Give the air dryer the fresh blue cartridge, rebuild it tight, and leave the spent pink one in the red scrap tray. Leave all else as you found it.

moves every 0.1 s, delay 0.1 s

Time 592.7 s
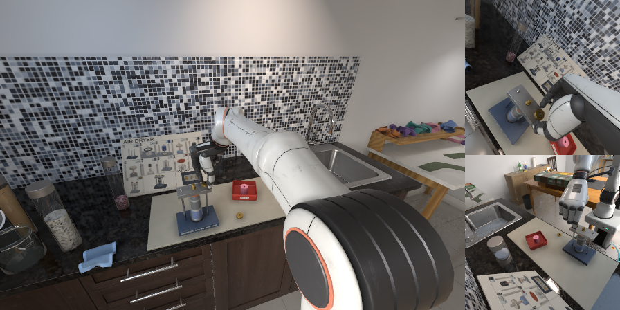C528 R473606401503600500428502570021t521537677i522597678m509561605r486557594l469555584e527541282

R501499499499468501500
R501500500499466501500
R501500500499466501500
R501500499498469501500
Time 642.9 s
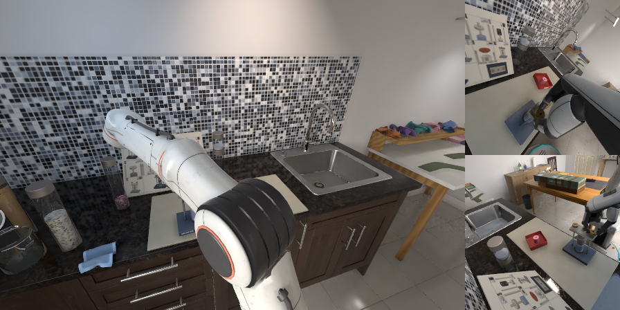C527 R452601393499600500577501563011t522544676i522589678m509564589r485560580l468559572e502544294

R501499499499501500500t501508498i502490497m500500499l501501500
Rt501506499i501493498
Rt501507498i501491497
Rt500505499i500494499
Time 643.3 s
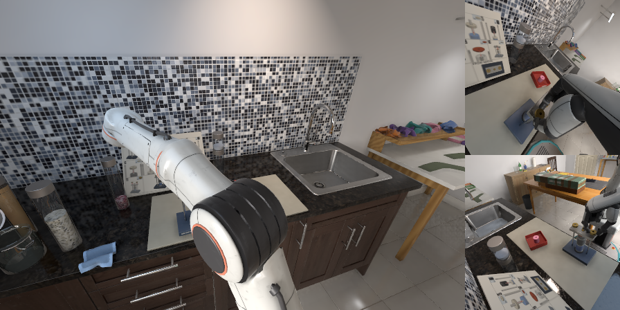C528 R452606394499600499579502561012t522544676i522589678m510564588r486561579l469560572e502550295

Rt500501500i500499500m500500501l500499500
Rt500499500i500501500
Rt500499500i500501500
Rt500498500i500501500
Rt500497500i500502500
R502499499t500495500i500505500m500498504r500498503l501498503
Rm500497506r500498505l501498507
Rm499499511r500495507l501498505
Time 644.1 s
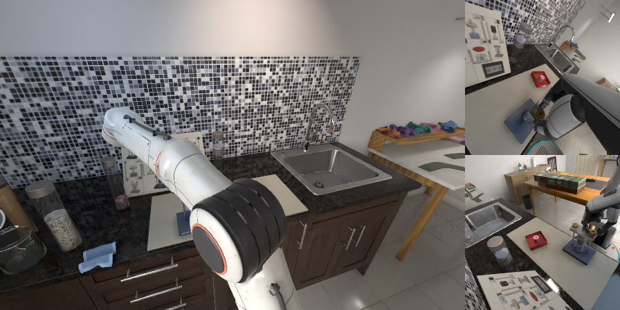C528 R452606394499600499579502562017t522540676i522593678m510563590r486561579l468559572e502550295

Rm499500509r500498508l501499508
R501499499500498500500m500500506l501499506
R501499499500494500500m500499504r500500506l501499506
R502499499500488500500m500500503r500500503
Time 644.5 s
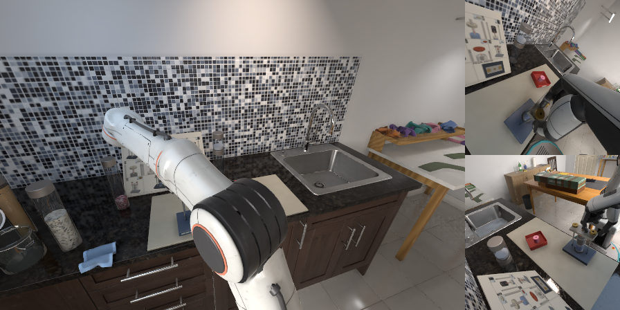C527 R452601393499600499577502564021t521537676i522597678m509561601r486557590l469556582e502544294

R502499499500479500500m500500503r500500503
R502498499500470500500m500501502r500500502
R502498499500463501500m500501502
R502498499501459501500
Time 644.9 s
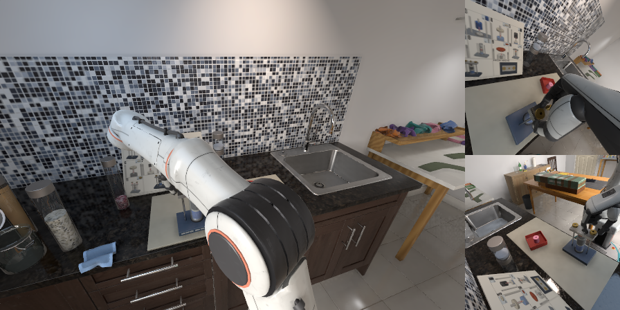C527 R452601393501600498555502583020t521537676i522597678m509561604r486557593l470555584e509540288

R502498498501458502500
R501498498501460502500
R501498499501464502500
R501499499501468502500
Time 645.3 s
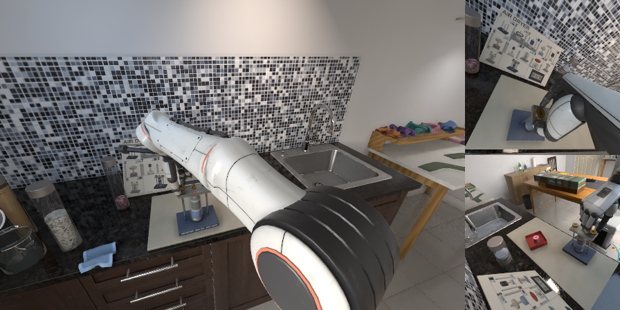C528 R452606394502600497496503600021t521537676i522597678m509562605r486557594l470555584e521541279

R502499499501471502500
R502498499500472502500
R502498500500472502500
R501499500500472502500
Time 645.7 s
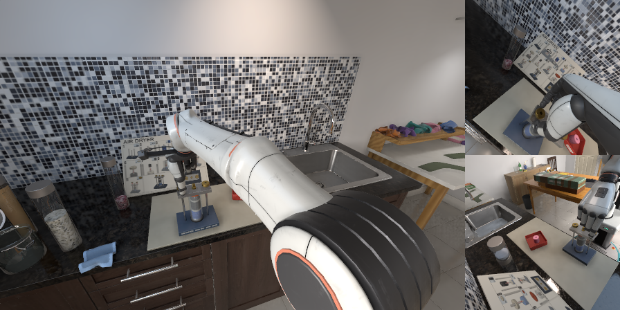C528 R451606393503600499451503587021t521537676i522597678m509562605r486557594l470555584e524541278

R501499500500472502500
R501499500500473501500
R501499499499472501500
R501499499499470501500
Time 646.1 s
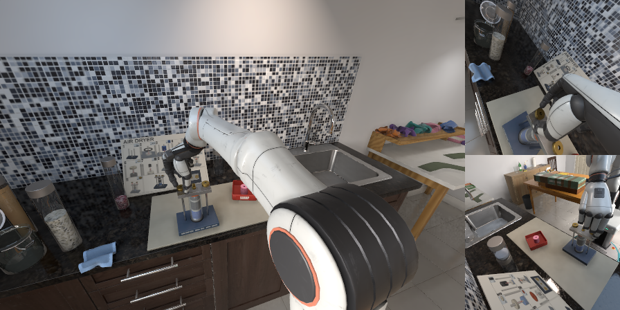C528 R451606393503600501419502559021t521537676i522597678m509562605r486557594l470555584e523541283

R501500500499474501500
R501500499499482501500
R501499499499491501500
R501499499
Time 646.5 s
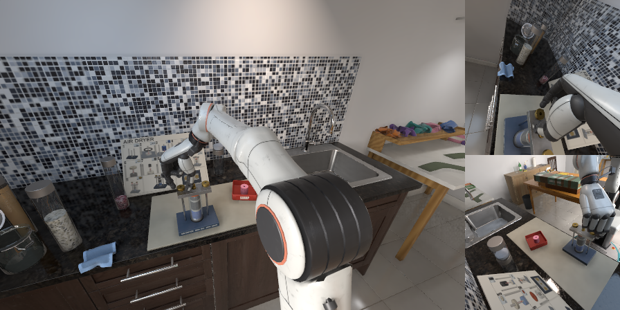C528 R451606393502600501403501524021t521537676i522597678m509562605r486557594l470555584e521544292

R501499499499499500500
hold
hold
Ri500498499
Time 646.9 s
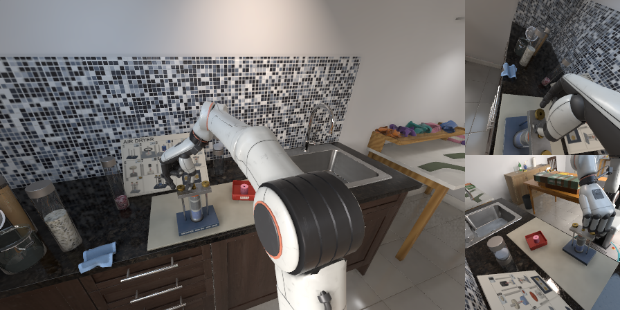C528 R451606393502600501403502522021t521537676i522597678m509562605r486557594l470555584e521545293

Rt500504500i500494499
Ri500495500
Rt500504500
Rt500504500i500497500
Ri500495500
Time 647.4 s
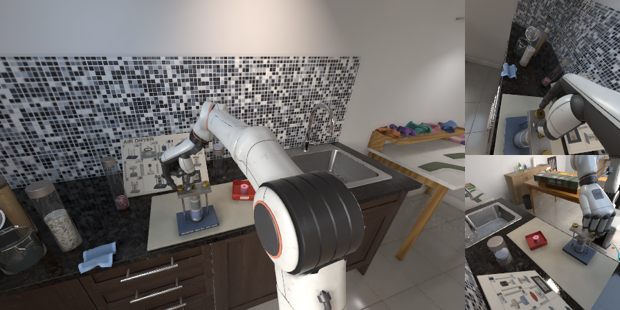C528 R451606393502600500403502522014t522541676i522592678m509562605r486557594l470555584e521545293

Rt500504500i500495500
Rt500501500i500499500
Rt500507498i501493498m500500498r500501498l500500499
Rt501514496i502487496m500499495r500500496l501500496
Rt501517495i502484495r500500496l501501496
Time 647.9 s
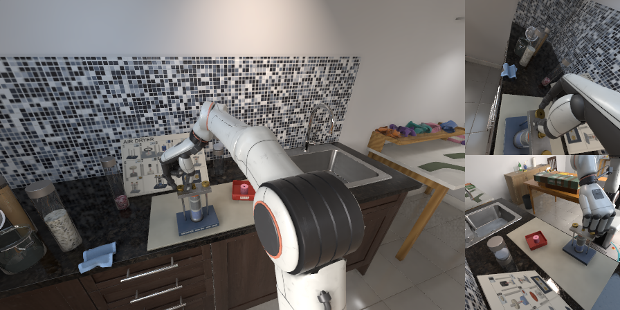C528 R451606393502600500403502522012t522543677i522590678m509562604r486557593l470555584e521545293

R501499499500503500500m500500495r500500496l501501496
R501499499500507500500t501517495i502483495m500500495r500500496l501501496
R501499499500513500500r500501496
R502499500500521500500m500500496r500501496l500501497
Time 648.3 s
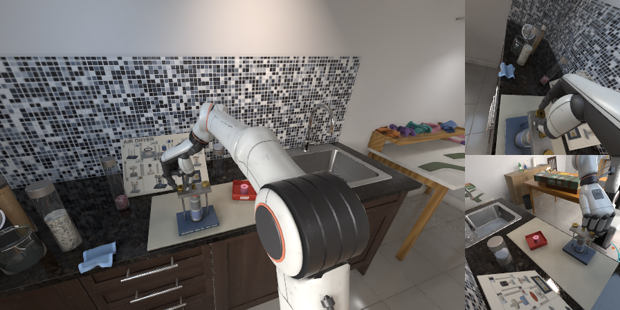C528 R451606393502600499406502533010t521544676i522589678m509562597r486557586l470557578e521544290

R502499500501526500500m500500496r500501496l500501497
R502499499501529500500
R502499499501529500500m500500496r500501496l500501497
R502499500501528499500
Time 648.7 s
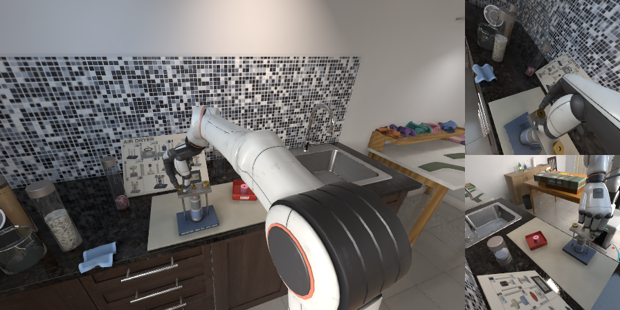C528 R451606393501600498428502569010t522544676i522589678m510562593r486558582l470558574e524541281

R502499500501528499500t501516496m500501497r499502498l500501498
R502499500501529499500
R502499499501528499500m500502498r499502499l500501499
R502499499501528499500
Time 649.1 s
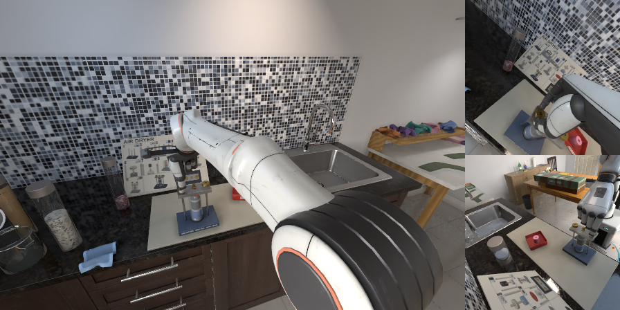C527 R451601393500600498459502591010t522544676i522589678m510563590r486560580l469559573e524535277

R502499499500530499500
R502499500500533499500
R502500500500535498500
R502500499500536498500
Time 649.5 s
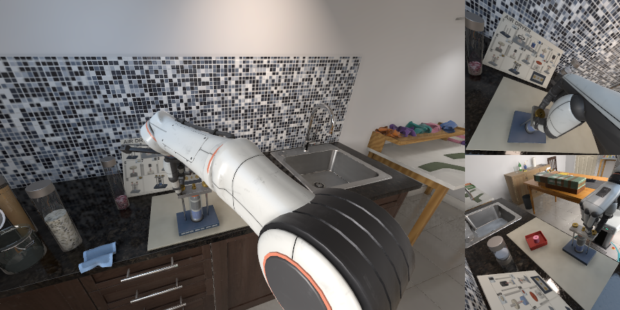C527 R451601393499600498513502599011t522545676i522589678m510564589r486560580l469560572e519536279

R502500499500536499500
R502500499499536499500
R502500500499533498500
R502500499499529498500
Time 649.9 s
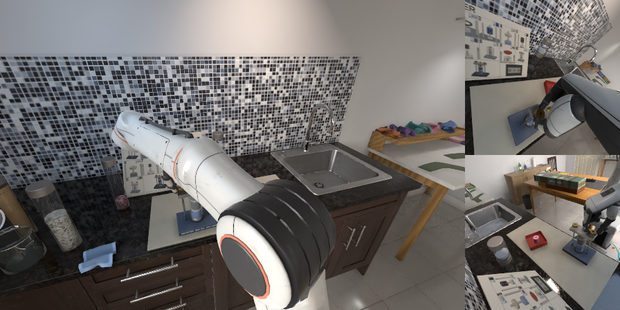C527 R452601393498600500563501578011t523544677i522589678m510564589r486560580l469560572e508541289

R502500499498521499500
R502500499498513499500
R502500499499506499500
hold
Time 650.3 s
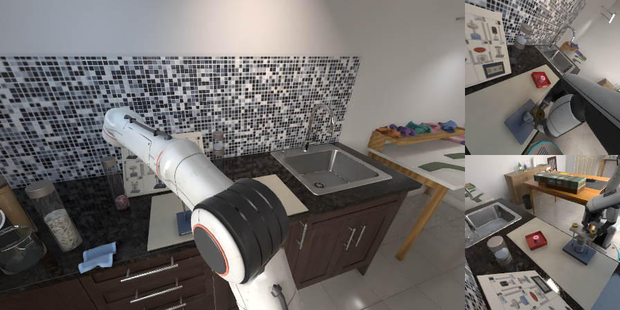C527 R452601393499600499579501561011t523544677i522589678m510564589r486560580l469560572e502545294

hold
R501499499500500500500
hold
hold
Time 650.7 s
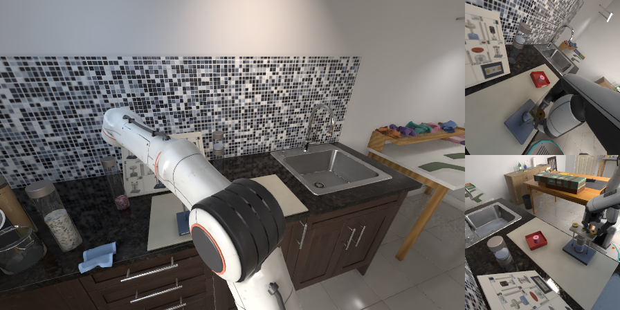C527 R452601393499600500580501561011t522544676i522589678m510564589r486560580l469560572e501545295

hold
R501499499500500500500
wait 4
Rt500509497i502490497
Rt500501500i500499500
Rt500499500i500501500
Rt500498500i499501500
Rt500498500i500502500
Rt500498500i500502500
R502499499t500495500i500505500m500500503r500498503l500499502
